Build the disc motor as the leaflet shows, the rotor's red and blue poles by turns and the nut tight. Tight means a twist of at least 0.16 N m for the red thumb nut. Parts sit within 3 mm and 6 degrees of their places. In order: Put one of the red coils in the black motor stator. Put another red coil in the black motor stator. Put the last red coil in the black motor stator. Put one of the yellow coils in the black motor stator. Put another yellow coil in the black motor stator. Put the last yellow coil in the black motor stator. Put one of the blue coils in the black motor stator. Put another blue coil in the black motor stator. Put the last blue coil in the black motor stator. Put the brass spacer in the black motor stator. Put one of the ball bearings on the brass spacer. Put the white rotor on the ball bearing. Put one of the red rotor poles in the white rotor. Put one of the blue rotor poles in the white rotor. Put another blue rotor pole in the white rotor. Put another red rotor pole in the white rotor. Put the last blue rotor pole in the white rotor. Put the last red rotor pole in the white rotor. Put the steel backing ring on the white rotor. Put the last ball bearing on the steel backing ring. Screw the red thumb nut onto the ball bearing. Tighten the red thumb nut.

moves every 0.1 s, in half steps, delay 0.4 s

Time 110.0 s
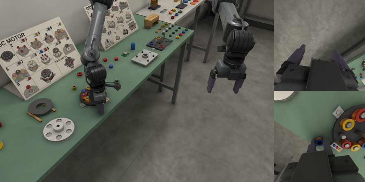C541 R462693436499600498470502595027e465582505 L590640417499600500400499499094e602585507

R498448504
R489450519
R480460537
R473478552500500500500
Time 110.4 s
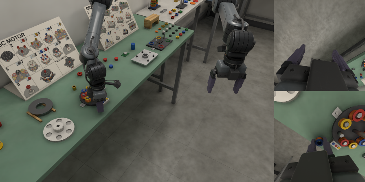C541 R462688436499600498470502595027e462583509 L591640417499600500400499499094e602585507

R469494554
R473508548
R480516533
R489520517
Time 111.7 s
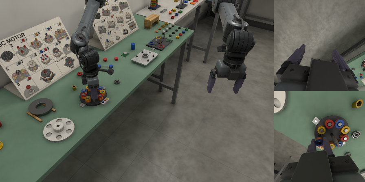C541 R453683451499600498470501595027e454588527 L590640417499600500400499499094e602585507

R500506500
R500508500
R498514500
R496516502
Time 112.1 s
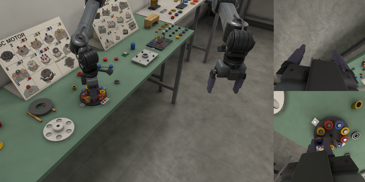C541 R452684452499600498470501595027e454588527 L590640417499600500400499499094e602585507

R496516502
R496516502
R498516502
R498516502
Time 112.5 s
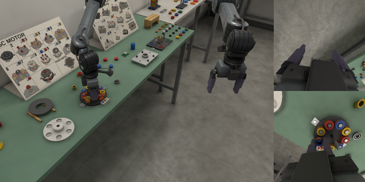C541 R453687452500600498470502595027e454588526 L591640417499600500400499499094e602585507

R498510502
hold
hold
R498504502
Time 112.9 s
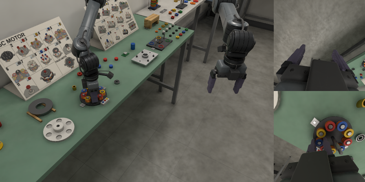C541 R453690452500600498470502595027e455588525 L591640417499600500400499499094e602585507

R500502504500500500514
R500502504500500500509
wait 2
R500498498
R500490498
R500478498e492498504
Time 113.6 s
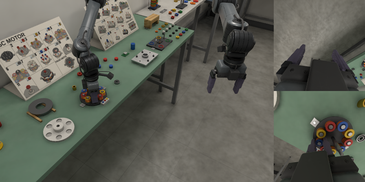C541 R453690452499600498470502595035e455588525 L590640417499600500400499499094e602585507

R500468500
R500458500
R498452502
R498448502
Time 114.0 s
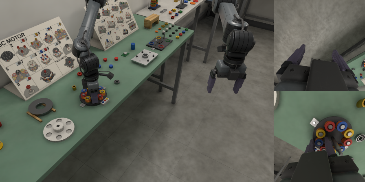C541 R453689452499600498470502595036e454588526 L591640417499600500400499499094e602585507

R498454500
R500462498
R502472498
R502480500
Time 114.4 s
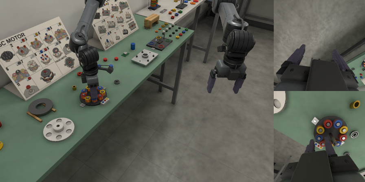C541 R453679452499600498470502595036e453589530 L590640417499600500400499499094e602585507

R500490500
R500498500
hold
hold
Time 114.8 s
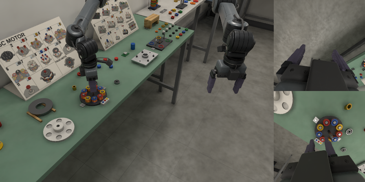C541 R453671452499600498470502595036e455589530 L590640417499600500400499499094e602585507

hold
R494502504500496500500
R487502511500490500503
R479500517500484500500
R473500522500478500500
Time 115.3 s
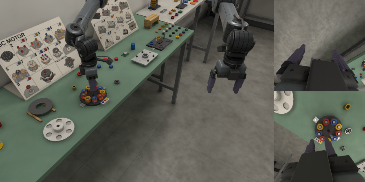C541 R453670452499600498470502595036e455589530 L590640417499600500400499499094e602585507

R470502526500474500500
R468502528500470500495
R466502530500470500500
R464500530500472500500
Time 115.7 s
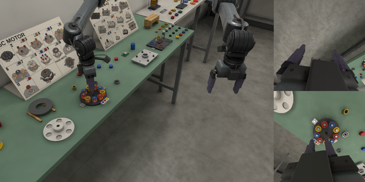C541 R449671455500600498459502591039e452588532 L590640417499600500400499499094e602585507

R464502528500470500505
R466504526500470500500
R464508526500470500500
R464510526500470500500
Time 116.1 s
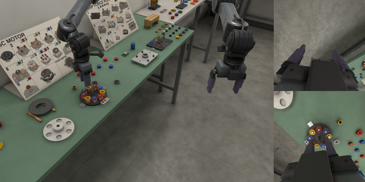C541 R441671462500600498439502579034e445586537 L590640417499600500400499499094e602585507

R462516528500472500500
R462522530500472500500
R466524528500472500500
R470524526500474500500
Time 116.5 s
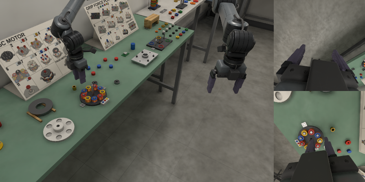C541 R433672468500600498422502563034e438582541 L590640417499600500400499499094e602585507

R473528520500478500500
R477532515500484500500
R488530507
R498524500
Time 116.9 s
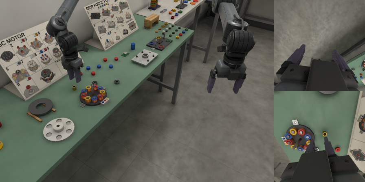C541 R425678474501600498411502545034e433579544 L590640417499600500400499499094e602585507

R504514500
hold
hold
R498500500
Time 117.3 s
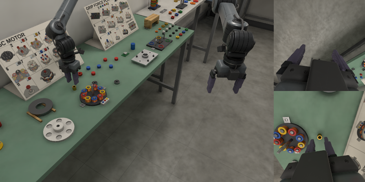C541 R422684476501600498408502538034e433579543 L590640417499600500400499499094e602585507

hold
R500502500
R500506502
R500512502
R498520502
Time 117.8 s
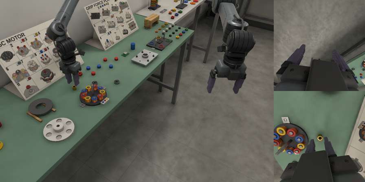C541 R422685476501600498408502539034e433579543 L590640417499600500400499499094e602585507

R498526502
R500526502
R500522500
R498516500
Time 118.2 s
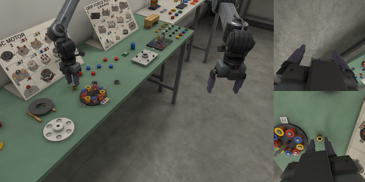C541 R422687477501600498408501539034e434579542 L590640417499600500400499499094e602585507

R500510498
R500506498
hold
hold
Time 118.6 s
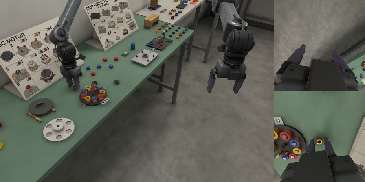C541 R422692477501600498408502539034e435580539 L591640417499600500400499499094e602585507

R500500500500500500480
hold
hold
hold
hold
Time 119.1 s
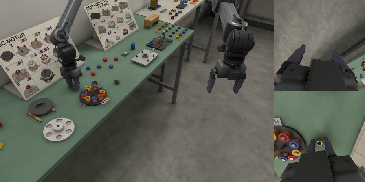C541 R422693477501600498408502539034e436581539 L590640417499600500400499499094e602585507

hold
hold
hold
R500500502500500500493
R500500502500500500504
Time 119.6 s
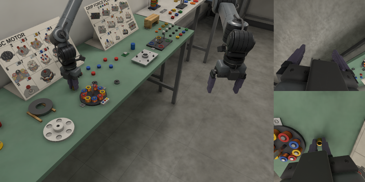C541 R422693477501600498408502539019e436581539 L590640417499600500400499499094e602585507

R500500500
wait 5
R500484500
R500468500
R498450500
R498434500
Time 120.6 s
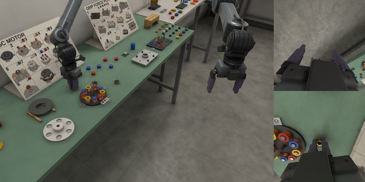C541 R422693477501600498408502539019e436581539 L590640417499600500400499499094e602585507

R498424498e471478522
R500422496
R519434489
R547452481
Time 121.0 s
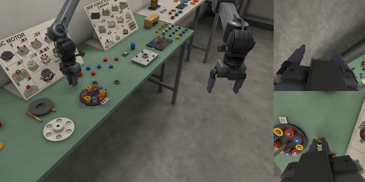C541 R422682477501600498408501539019e432578544 L590640417499600500400499499094e602585507

R568476472
R574492465
R574496463
R568496464
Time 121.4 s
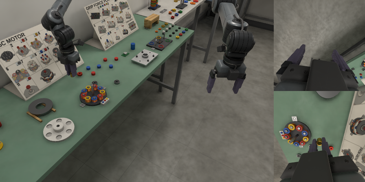C541 R427668475501600498408501539019e429576546 L590640417499600500400499499094e602585507

R558500468
R547508475
R527518488
R512522497
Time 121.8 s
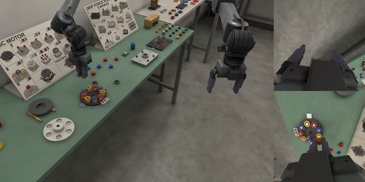C541 R442666467501600498408501539019e436581540 L591640417499600500400499499094e602585507

R500514500
R500504500
R500500500
hold
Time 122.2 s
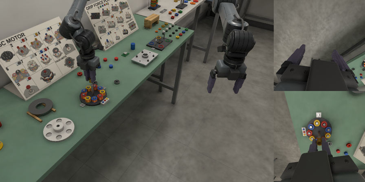C541 R449670463501600498408501539019e440583536 L591640417499600500400499499094e602585507

hold
R500502500
R502506500
R502508500
R500508500
R500510500
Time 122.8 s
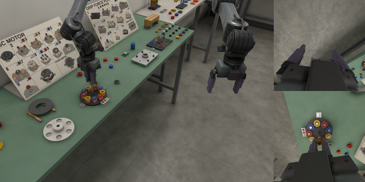C541 R449670463501600498408502539019e440583536 L590640417499600500400499499094e602585507

R502512500
R502510500
R500510500
R500510500
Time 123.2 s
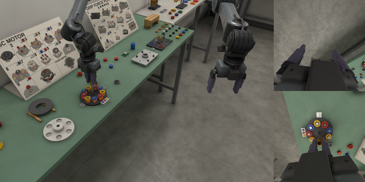C541 R449672463501600498408502539019e440583536 L590640417499600500400499499094e602585507

R500508500
R500508500
R500510502
hold
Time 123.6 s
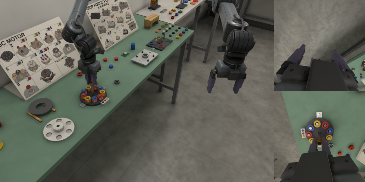C541 R450675463501600498408502539019e440583536 L590640417499600500400499499094e602585507

hold
hold
hold
R502506502
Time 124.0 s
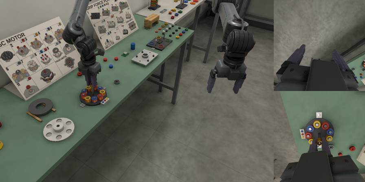C541 R449677463501600498408502539019e441583536 L590640417499600500400499499094e602585507

R502512500
R502518500
R502524500
R502526500
R502526500
R502524502
